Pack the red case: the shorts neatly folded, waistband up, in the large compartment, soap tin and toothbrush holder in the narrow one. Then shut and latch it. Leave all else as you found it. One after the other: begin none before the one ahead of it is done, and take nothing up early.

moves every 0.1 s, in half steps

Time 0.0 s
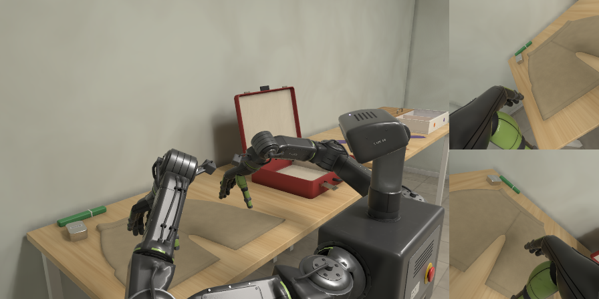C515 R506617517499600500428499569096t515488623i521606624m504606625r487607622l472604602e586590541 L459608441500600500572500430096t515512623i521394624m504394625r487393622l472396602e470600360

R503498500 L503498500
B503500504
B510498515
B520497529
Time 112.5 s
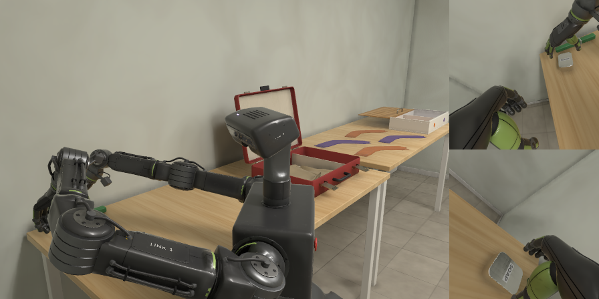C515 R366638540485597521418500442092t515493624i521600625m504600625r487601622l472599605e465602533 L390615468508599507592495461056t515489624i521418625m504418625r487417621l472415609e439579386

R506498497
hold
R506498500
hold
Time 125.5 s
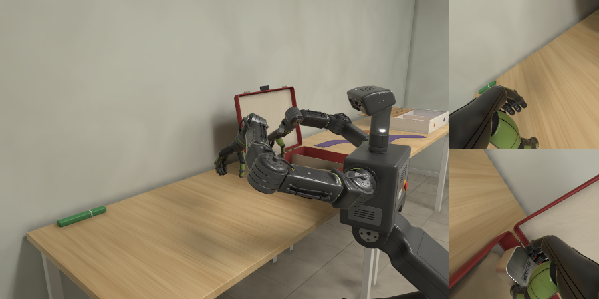C515 R562621664515597521418500557052t515514624i521582625m505582625r488581621l472588610e635592675 L508614574500600500582500442056t515489624i521418625m504418625r487417621l472415609e528584482

B476439476
B477441477
B477443478
B479446480
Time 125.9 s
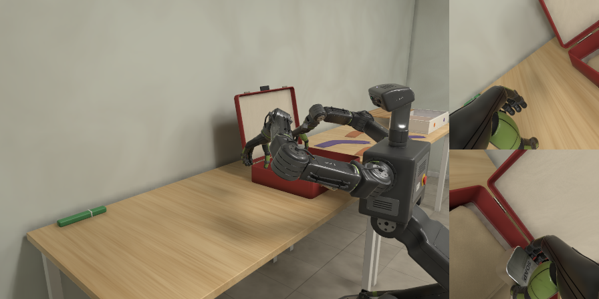C515 R590621682516597520422500562052t515514624i521582625m505582625r488581621l472588610e668592691 L530614596500600500578500437056t515489624i521418625m504418625r487417621l472415609e547584505

B480449481
L501498499 B482453482
B483457483
B485460485
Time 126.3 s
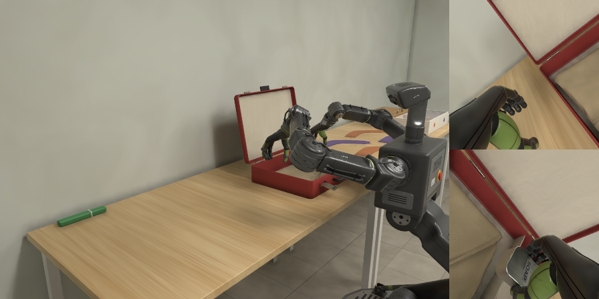C515 R619621699517597519426500567052t515514624i521582625m505582625r488581621l472588610e695592701 L554614616500600500574500433056t515489624i521418625m504418625r487417621l472415609e563584523

B487465487
B488469488
B490474490
B492479492
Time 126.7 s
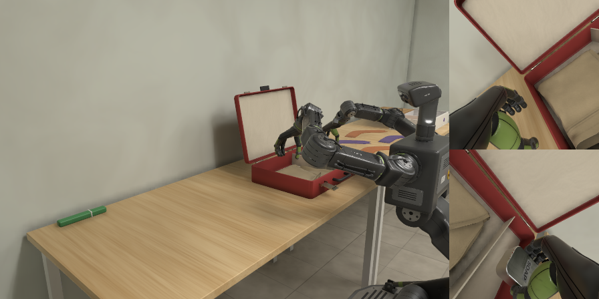C515 R636621707518597518428500570052t515514624i521582625m505582625r488581621l472588610e713592707 L568614627500600500571500430056t515489624i521418625m504418625r487417621l472415609e575584535

B494484494
B496488495
B497493497
hold
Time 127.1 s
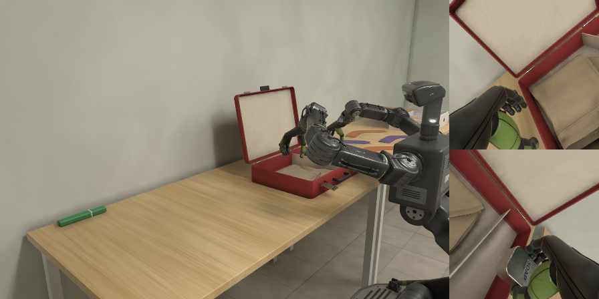C515 R642621710518597518429500571052t515514624i521582625m505582625r488581621l472588610e720592710 L573614630500600500571500429056t515489624i521418625m504418625r487417621l472415609e579584539

hold
hold
Rt501527495i499486499m500493499
hold
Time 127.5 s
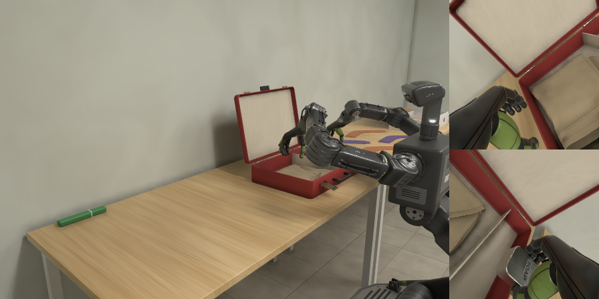C515 R641621710518597518429500571052t515514625i521582625m505582625r488581621l472588610e720592710 L572614630500600500571500429056t515489624i521418625m504418625r487417621l472415609e579584539

hold
hold
hold
R490498507
R477496516500498500500
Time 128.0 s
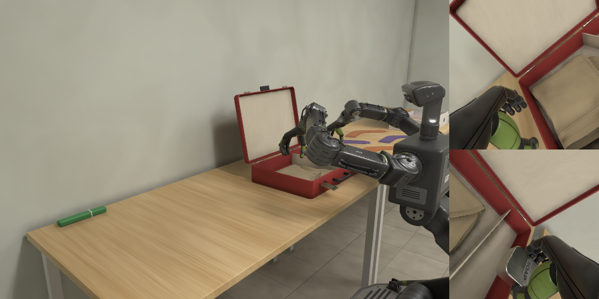C515 R641621710518597518429500571052t515515625i521582626m505582625r488581621l472588610e720592709 L573614630500600500571500429056t515489624i521418625m504418625r487417621l472415609e579584539

R470498520
R470498520500498500500
R468498521501498501500
R465498524501496501500
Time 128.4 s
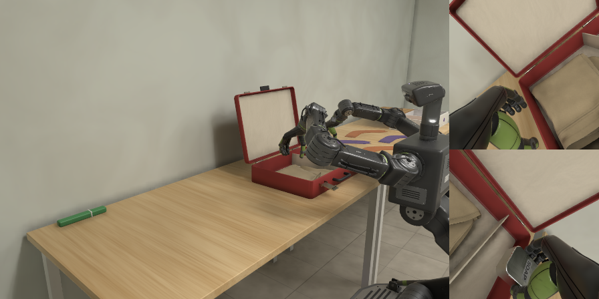C515 R633621715518597519428500569052t515515625i521582626m505582625r488581621l472588610e714592709 L572614630500600500571500429056t515489624i521418625m504418625r487417621l472415609e579584539

R462500524
R462502524
R462504524501498501500
R464506526
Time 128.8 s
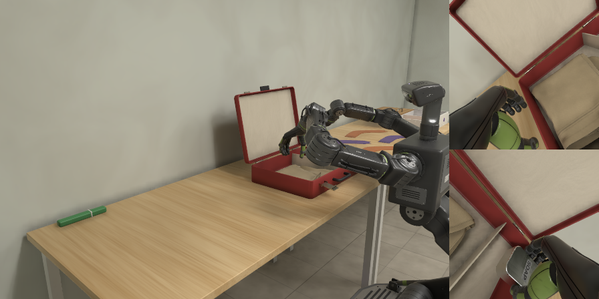C515 R624622721518597519427500568052t515515625i521582626m505582625r488581621l472588610e708593707 L572614630500600500571500429056t515489624i521418625m504418625r487417621l472415609e579584539

R464510526500498500500e469502490
R464514526500496500500e472504490
R468520521501498501500e473510492
R474528519e478514494
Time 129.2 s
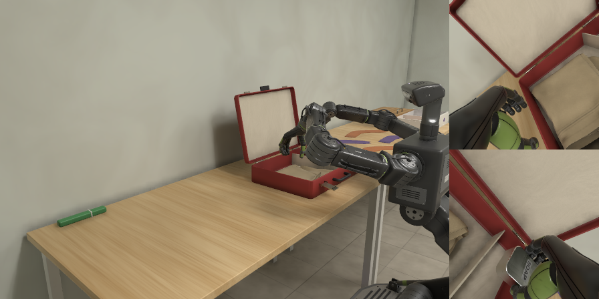C515 R616626726518597519426501567052t515515625i521582626m505582625r488581621l472588610e701594705 L572614630500600500571500429056t515489624i521418625m504418625r487417621l472415609e579584539

R480532513
R487536509
R496538504
R500538503
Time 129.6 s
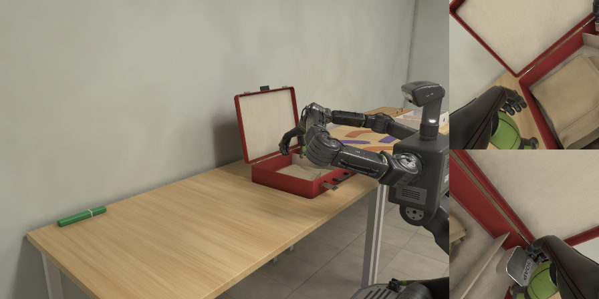C515 R612635729518596519426500567052t515515625i521582626m505582625r488581621l472588610e698598705 L572614630500600500571500429056t515489624i521418625m504418625r487417621l472415609e579584539

R501536501
R501530499
R501516499
hold
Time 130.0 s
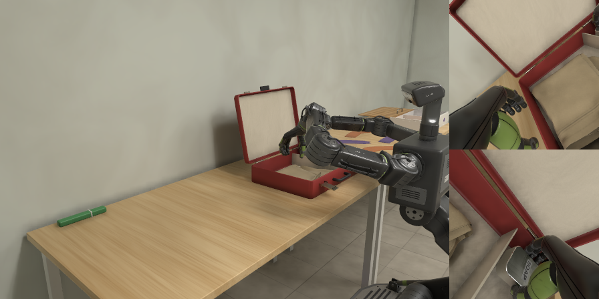C515 R612641729518596520426500567052t515515625i521582626m505582625r488581621l472588610e699602705 L572614630500600500571500429056t515489624i521418625m504418625r487417621l472415609e579584539

hold
hold
R503502500
R503510500
R503516500
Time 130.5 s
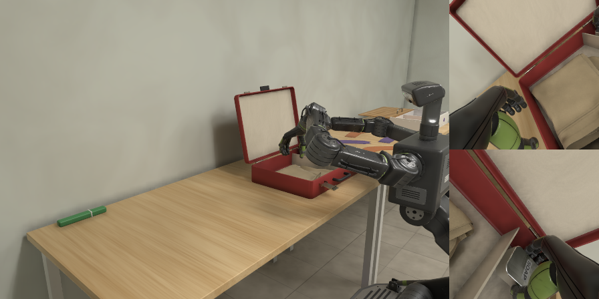C515 R612643729518597519426500567052t515515625i521582626m505582625r488581621l472588610e699603706 L572614630500600500571500429056t515489624i521418625m504418625r487417621l472415609e579584539

R503518500
R503518500
R503520500
R503520500
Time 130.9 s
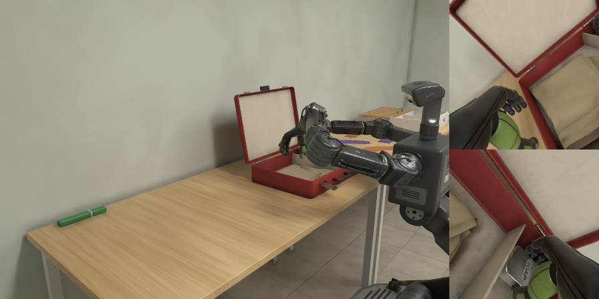C515 R612648729518596520426500567052t515515625i521582626m505582625r488581621l472588610e699605706 L572614630500600500571500429056t515489624i521418625m504418625r487417621l472415609e579584539

R503520500
R503516500
R503512500e500502500
R503508497e503498500
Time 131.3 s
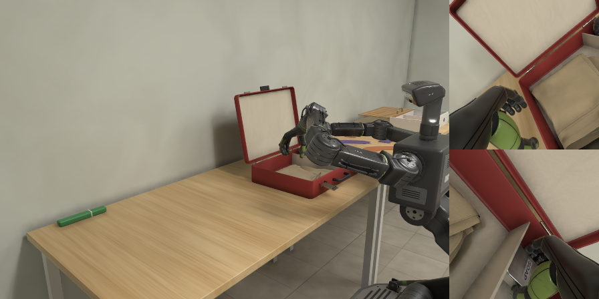C515 R612651729517597520426500567052t515515625i520582626m505582625r487581621l472588610e699607706 L573614630500600500571500429056t515489624i521418625m504418625r487417621l472415609e579584539

hold
hold
hold
R503502500t501520496i500488499m500494499r500497500
R503500500t500507499i500496500m500498500r500499500
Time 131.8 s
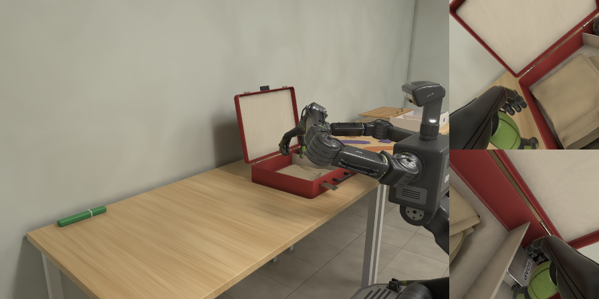C515 R612651729517597520426500567053t515514624i520582626m504582625r487582621l472588610e699606706 L572614630500600500571500429056t515489624i521418625m504418625r487417621l472415609e579584539

Rt500499500i500501500m500501500r500501500
R504498499t500497500i500503500m500503500r500503500l500503499
Rt500496500i500505500m500505500r500505500l500505498
Rt500488500i500510500m500510500r500509500l500508497
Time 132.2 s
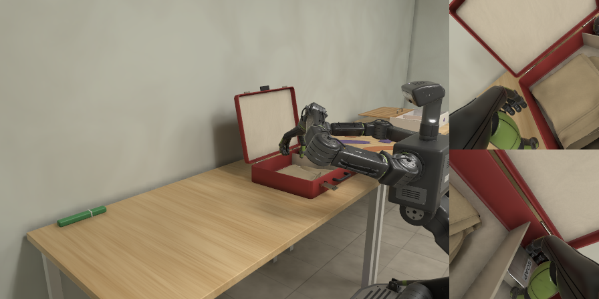C515 R612651729518597520426500567061t515510624i520587626m504586625r487586621l473590609e699606706 L572614630500600500571500429056t515489624i521418625m504418625r487417621l472415609e579584539

Rt500491500i500507500m500507500r500507500l500505498
Ri500502500m500502500r500504500l500502500
Rt500499500l500498501
Rl500498501
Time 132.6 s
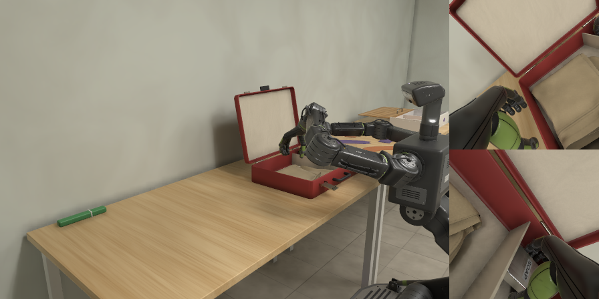C515 R612651729518596520426500567072t515503625i520591626m504590625r487591622l473592608e699606706 L572614630500600500571500429056t515489624i521418625m504418625r487417621l472415609e579584539

Rt500501500
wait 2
R501480499
R501462499
R501456499
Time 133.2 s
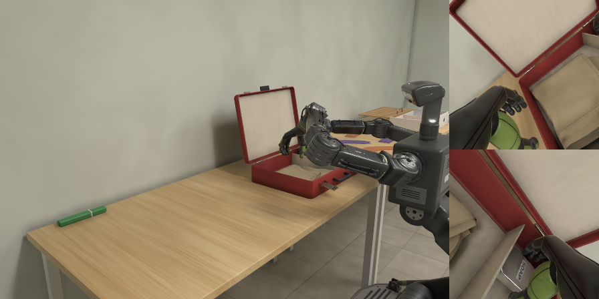C515 R612646729517597520426500567072t515504625i520591626m504590625r487591622l473592608e699605706 L572614630500600500571500429056t515489624i521418625m504418625r487417621l472415609e579584539

R501456499
R503456500
R503456500
R504458499
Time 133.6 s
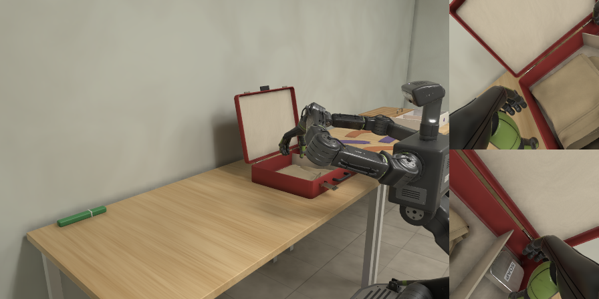C515 R613637729518597519426500567072t515504625i520591626m504590625r487591622l473592608e699601705 L572614630500600500571500429056t515489624i521418625m504418625r487417621l472415609e579584539

R504456499
R507450496497500503500e503472497
R514442492494502505500
R530438488494502505500
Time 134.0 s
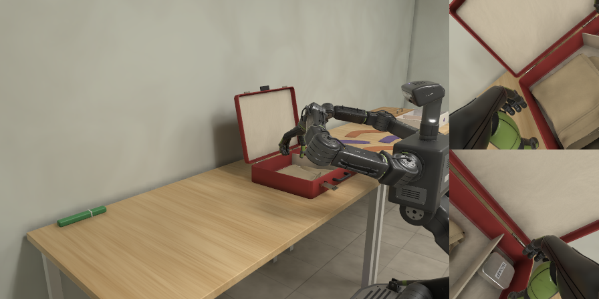C515 R614627728516597517426500567072t515504625i520591626m504590625r487591622l473592608e700595705 L572614630500600500571500429056t515489624i521418625m504418625r487417621l472415609e579584539

R543442485494502505500
R554452482494502505500
R563462480494504505500
R563476480494504505500
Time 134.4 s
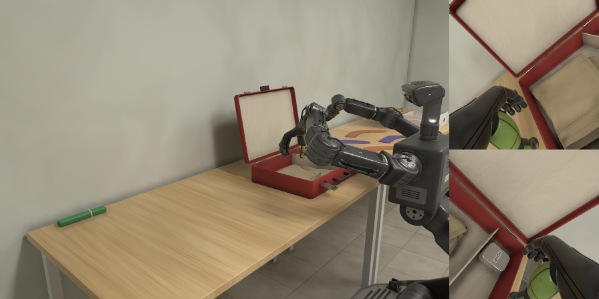C515 R627616723511599513428499569072t515504625i520591626m504590625r487591622l473592608e711592708 L572614630500600500571500429056t515489624i521418625m504418625r487417621l472415609e579584539

R556486481493502504500
R534494487
hold
hold
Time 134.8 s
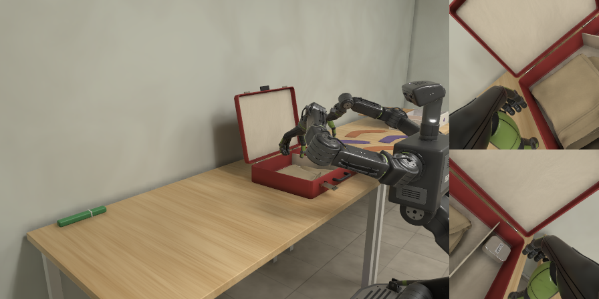C515 R632615721510599510428500569072t515504625i520591626m504590625r487591622l473592608e718592709 L573614630500600500571500429056t515489624i521418625m504418625r487417621l472415609e579584539

hold
hold
B500503499
B499508498
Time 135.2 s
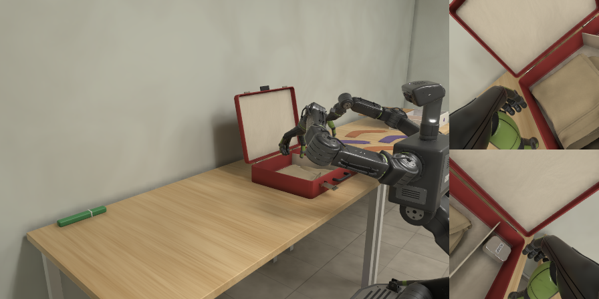C515 R632615721510599510428500569072t515504625i520591626m504590625r487591622l473592608e717592709 L572614630500600500570500429056t515489624i521418625m504418625r487417621l472415609e579584538

R500496497 B499513496
B498518495
B498524493
B498529491
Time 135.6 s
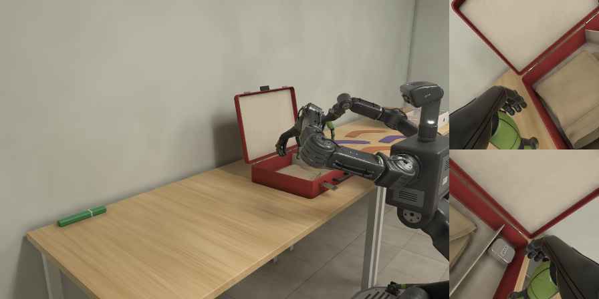C515 R630615716510599510429500570072t515504625i520591626m504590625r487591622l473592608e714592703 L568614626500600500569500428056t515489624i521418625m504418625r487417621l472415609e573584534

B497533490
B497538489
B497543488
B496547486
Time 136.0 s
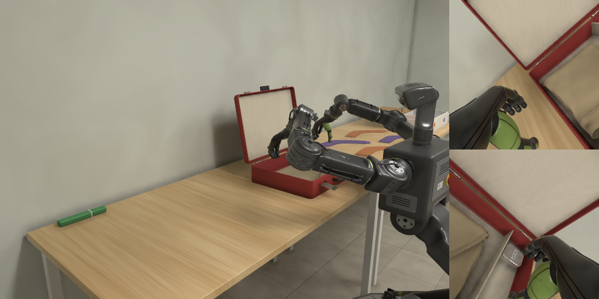C515 R622615704510599509432500573072t515504625i520591626m504590625r487591622l473592608e707592690 L557614617500600500567500425056t515489624i521418625m504418625r487417621l472415609e561584526

B496550485
B496554484
B496557483
B495560482
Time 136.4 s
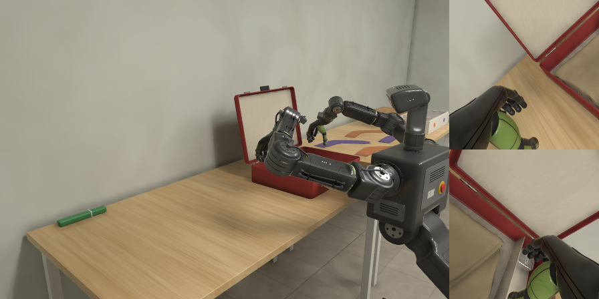C515 R612615690511599509436500577072t515504625i520591626m504590625r487591622l473592608e697592671 L543614605500600500563500422056t515489624i521418625m504418625r487417621l472415609e542584515

B495563481
B495566481
B495567480
B495568480
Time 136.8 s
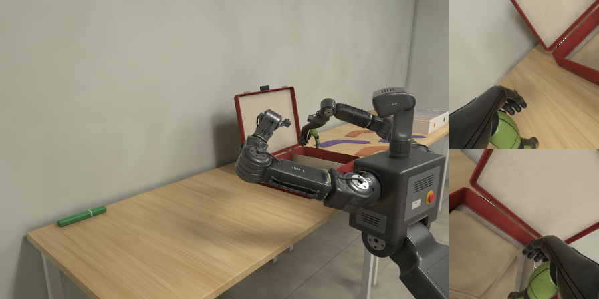C515 R599615672511599508441500580072t515504625i520591626m504590625r487591622l473592608e683592649 L525614592500600500558500418056t515489624i521418625m504418625r487417621l472415609e519584503

B495569480
B495570479
B495570479
B495570479
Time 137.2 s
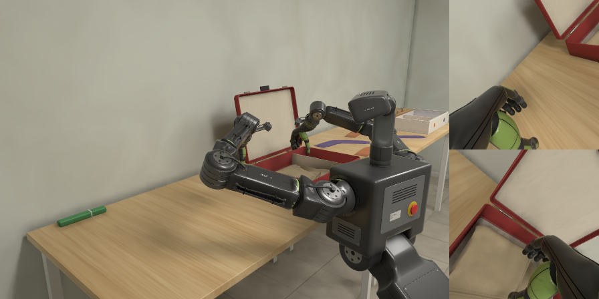C515 R584615655512599507446500584072t515504625i520591626m504590625r487591622l473592608e666592627 L505614580500600500552500415056t515489624i521418625m504418625r487417621l472415609e494584491

B495569480
B495568480
B495567480
B495564481
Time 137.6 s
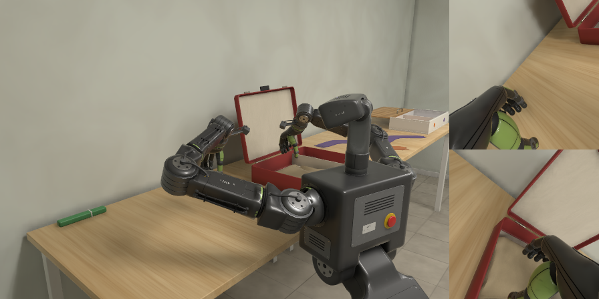C515 R570615641512599507450500587072t515504625i520591626m504590625r487591622l473592608e649592606 L487614571500600500548500412056t515489624i521418625m504418625r487417621l472415609e468584481

B495563481
B496560482
B496557483
B496554484
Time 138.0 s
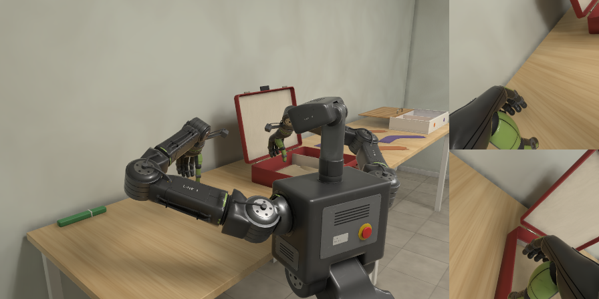C515 R554615627513599506456500590072t515504625i520591626m504590625r487591622l473592608e632592588 L467614561500600500542500409056t515489624i521418625m504418625r487417621l472415609e445584474

B496550485
B496546486
B496542488
B497537489
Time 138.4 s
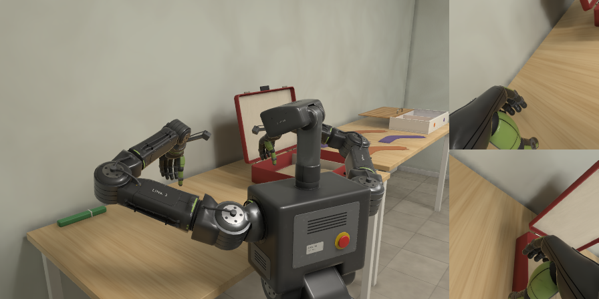C515 R543615617513599506460500591072t515504625i520591626m504590625r487591622l473592608e619592575 L453614556500600500538500408056t515489624i521418625m504418625r487417621l472415609e427584469

B497533490
B498527492
B498522494
B498517495
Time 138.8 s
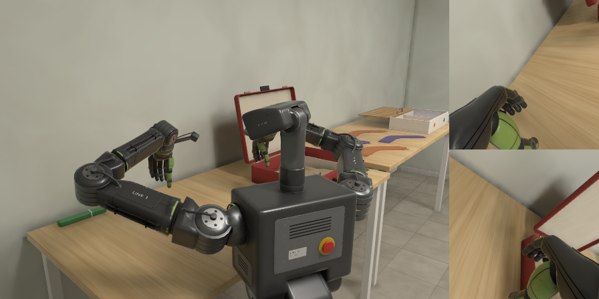C515 R537615613513599505462500592072t515504625i520591626m504590625r487591622l473592608e610592568 L445614553500600500536500407056t515489624i521418625m504418625r487417621l472415609e416584467

B499513496
B500507498
hold
hold
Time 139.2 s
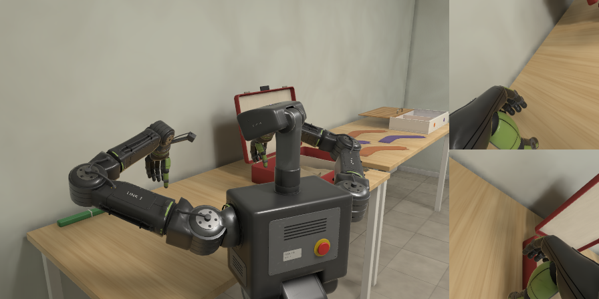C515 R535615611513599505462500593072t515504625i520591626m504590625r487591622l473592608e608592566 L443614552500600500536500407056t515489624i521418625m504418625r487417621l472415609e412584466

hold
hold
hold
R510498496 L480500502500496500500t500497500i500502500r500501500l500501500
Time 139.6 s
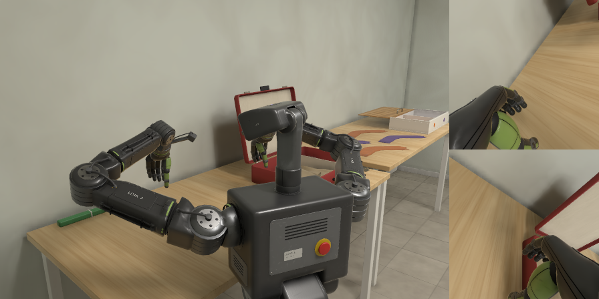C515 R535615611513599505462500593072t515504625i520591626m504590625r487591622l473592608e608592566 L443614552500600500536500407056t515489624i521418625m504418625r487417621l472415609e412584466

R520498495499500501500 L459500506501492501500t500493500i500504500m500502500
R526498492 L447500508501490501500t500499500i500501500m500501500
R527496491500500503500 L444502511501490501500
R532496490 L443502509503492500500t500503500
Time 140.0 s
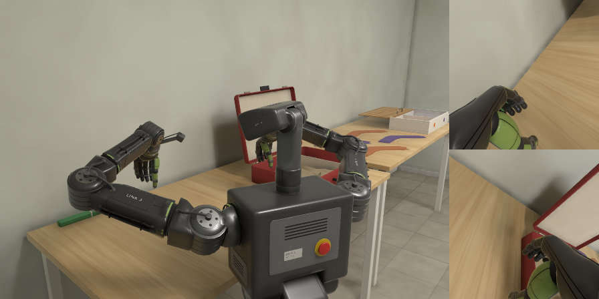C515 R541615610512599505462500593072t515504625i520591626m504590625r487591622l473592608e613593565 L431615555500600501543501410053t515486624i521419625m504419625r487418621l472416609e411586465

R533498488498500504500 L440502509504492502500
R536498489 L436504510503490503500
R537496490 L434506512501490501500
R539496489498502504500 L433506513501490501500e499504499
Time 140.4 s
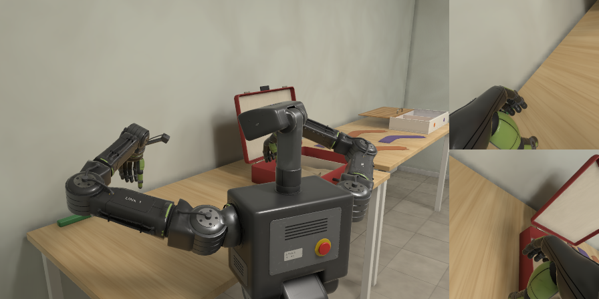C515 R548615608510599504463500593072t515504625i520591626m504590625r487591622l473592608e620595562 L416617557499600502549502413053t515487624i521419625m504419625r487418621l472416609e410589463

R540496487 L430508513503490503500e499504499
R543496487497500503500 L432508512503490503500e499506501
R541496489497500503500 L430510513503490500500e500506506
R541498489498500504500 L430512513503492500500
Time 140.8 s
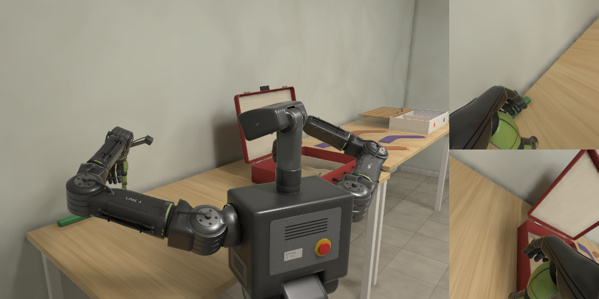C515 R557614605507600502463500593072t515504625i520591626m504590625r487591622l473592608e628597558 L400619560498600503555504417053t515487624i521419625m504419625r487418621l472416609e410590464

R542498486498500504500 L430514513503492503500
R542496486 L430514513503490503500
R540496487498500504500 L433516513503490503500
R539498489 L437520512503490503500
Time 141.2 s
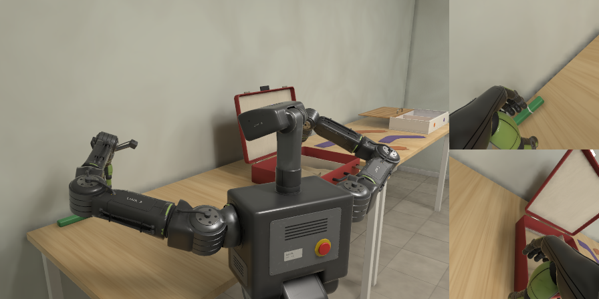C515 R566614603503600502463500593072t515504625i520591626m504590625r487591622l473592608e636599553 L384623563496600504561506421053t515487624i521419625m504419625r487418621l472416609e410592467

R537498490499500501500 L439522510501490501500
R536496489497502503500 L440524512501490501500
R534496490498502504500 L444528511504490502500
R532496490 L452530510504490502500
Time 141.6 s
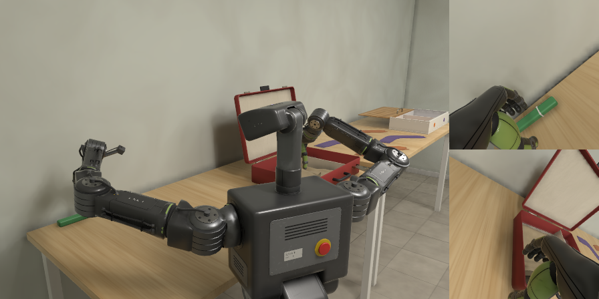C515 R573614601501600501464500593072t515504625i520591626m504590625r487591622l473592608e642600548 L371630566496600505567507426053t515487624i521419625m504419625r487418621l472416609e411594472

R529496490499500501500 L456532508503490503500e503508524
R526496492499500501500 L461534508503490503500e505506520
R521498494500500503500 L470532509501492501500
L484520504501496501500
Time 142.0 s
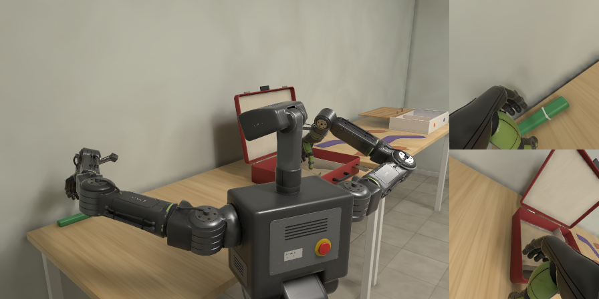C515 R578614599500600500464500593072t515504625i520591626m504590625r487591622l473592608e646601544 L363637568494600506571508430053t515487624i521419625m504419625r487418621l472416609e412597477

L497504500501498501500
R501498499 L500498497
hold
R501498499
hold
L503496500
